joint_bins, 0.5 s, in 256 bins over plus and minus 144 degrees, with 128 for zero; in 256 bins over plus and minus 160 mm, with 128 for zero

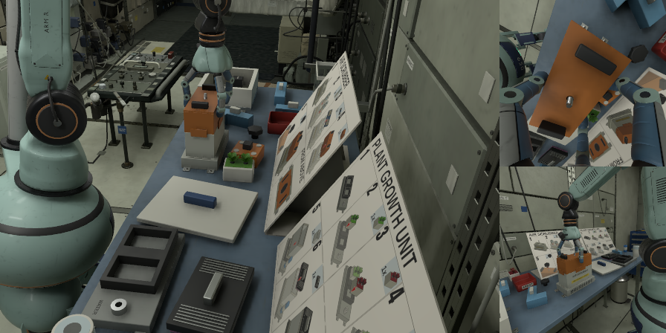R joints 8 -11 122 2 57 28, 318 -44 141, 1 0 -100, 79 -61 1, 90, tips 0 -65 147, 40 23 147, -41 24 147. Torso joints 145. Base. Camera -132 -975 573, 45 74 -51, 87 -50 3

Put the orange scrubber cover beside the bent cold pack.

128 127 127 128 130 128 109 128 142 127 115 119 126 142 118 125 128 128 128 128
